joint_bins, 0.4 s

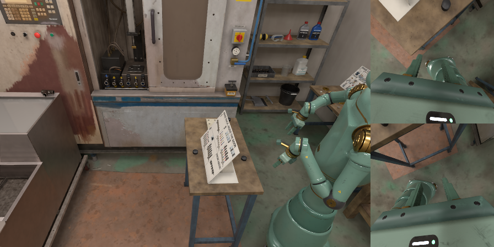R joints 26 55 -56 137 67 -100 78, 319 -199 1023, 31 13 -94, 37 -93 0, 50. L joints 0 16 -20 136 67 -138 61, 327 167 1032, 32 -13 -94, -37 -93 0, 50. Torso joints 496. Base. Camera 397 1234 1991, 36 -71 -61, -88 -48 3

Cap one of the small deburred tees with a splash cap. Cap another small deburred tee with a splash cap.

128 128 128 128 128 128 128 115 128 128 128 128 128 128 128 115 128 183 55 148
